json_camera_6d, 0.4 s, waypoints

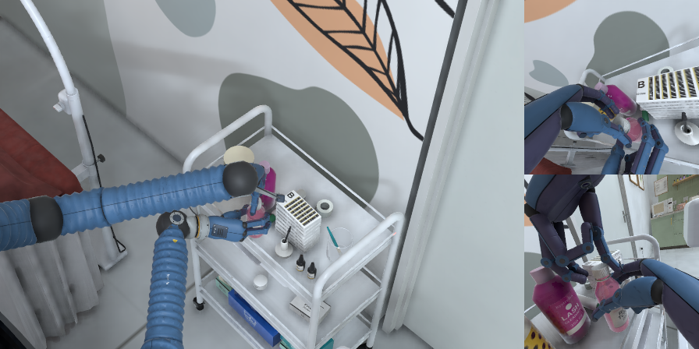R -22 102 2227, 57 -25 78, 80 38 -46, 50, tips 15 12 145, 24 76 143, 7 77 143, -9 36 58. L -18 68 2172, 1 62 78, -17 77 -61, 46, tips 15 -11 145, 23 -72 142, 7 -72 143, -9 -32 70. Camera 2623, 1 -61 -79
{"right": {"position": [-0.022, 0.102, 2.227], "rotation": [0.182, -0.889, -0.420, 0.804, 0.381, -0.457], "gripper": 0.050, "thumb": [0.015, 0.012, 0.145], "index": [0.024, 0.076, 0.143], "middle": [0.007, 0.077, 0.143], "ring": [-0.009, 0.036, 0.058]}, "left": {"position": [-0.018, 0.068, 2.172], "rotation": [0.985, 0.133, -0.113, -0.175, 0.772, -0.612], "gripper": 0.046, "thumb": [0.015, -0.011, 0.145], "index": [0.023, -0.072, 0.142], "middle": [0.007, -0.072, 0.143], "ring": [-0.009, -0.032, 0.070]}}

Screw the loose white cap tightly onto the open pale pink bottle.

{"right": {"position": [-0.021, 0.103, 2.227], "rotation": [0.183, -0.889, -0.420, 0.804, 0.381, -0.456], "gripper": 0.035, "thumb": [0.016, 0.037, 0.145], "index": [0.022, 0.058, 0.138], "middle": [0.006, 0.060, 0.137], "ring": [-0.009, 0.036, 0.058]}, "left": {"position": [-0.018, 0.070, 2.170], "rotation": [0.994, -0.082, 0.069, 0.107, 0.789, -0.606], "gripper": 0.046, "thumb": [0.015, -0.011, 0.145], "index": [0.023, -0.072, 0.142], "middle": [0.007, -0.073, 0.143], "ring": [-0.009, -0.032, 0.071]}}
